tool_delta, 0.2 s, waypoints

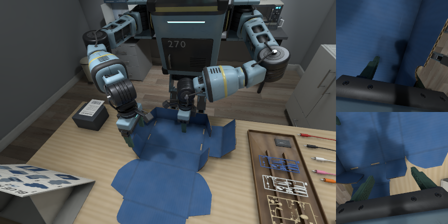R -159 505 402, 1 100 1, -27 1 -96, 94. L 46 586 512, 1 100 4, 28 -4 96, 63. Base. Camera 602, -5 70 72, 100 7 0

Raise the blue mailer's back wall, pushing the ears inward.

R498506503499499500500 L499499512496500500501 B500500500
